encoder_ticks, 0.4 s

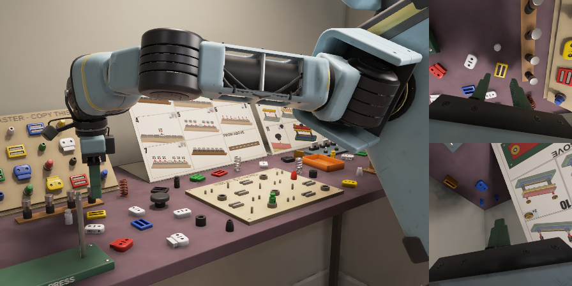R joints 122 95 -85 104 65 -65 -137, 499 -635 166, 56 -32 -76, 49 87 0, 0. L joints -38 121 54 80 104 -76 72, 552 475 65, 0 -1 -100, 84 -54 0, 43. Torso joints 357. Base. Camera -251 1017 397, 63 -73 -24, -76 -65 0
3437,3125,1081,3227,2787,1304,489,0,1619,3419,2666,2957,3236,1185,2871,43,357,0,0,2048

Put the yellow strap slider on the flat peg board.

3437,3125,1081,3226,2787,1304,488,0,1616,3419,2663,2959,3230,1195,2874,43,357,0,0,2048
